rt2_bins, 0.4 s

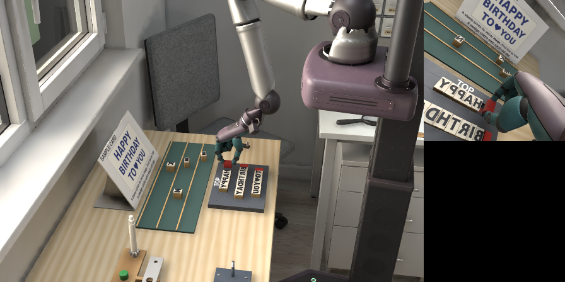R 380 -48 52, 0 0 -100, 99 11 0, 11, tips 15 29 124, 15 64 125, 7 45 62, -10 43 56, -22 42 51. Base. Camera 11 1352 986, 25 -82 -51, -96 -29 0

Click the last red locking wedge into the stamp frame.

0 129 128 122 128 128 128 255 128 128 128 128 128 128 128 128 128 128 128 128 128 128 128 128 128 128
